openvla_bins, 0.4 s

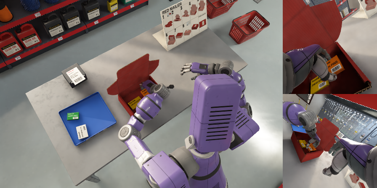R 276 -109 1208, -38 30 87, -87 -44 -23, 58, tips 15 11 125, 21 83 125, 4 83 125, -13 84 122. L 47 -21 1307, -7 40 91, 59 75 -28, 53, tips 15 -12 124, 21 -79 125, 3 -80 126, -12 -80 122. Base. Camera 1235, 6 -43 -90

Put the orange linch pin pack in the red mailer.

128 128 128 128 128 128 153 128 128 128 128 128 128 128 128 128 128 128 128 128 131 135 128 128 128 100 128 128 128 128 128 128 128 128 128 128 128 128 128 128 128
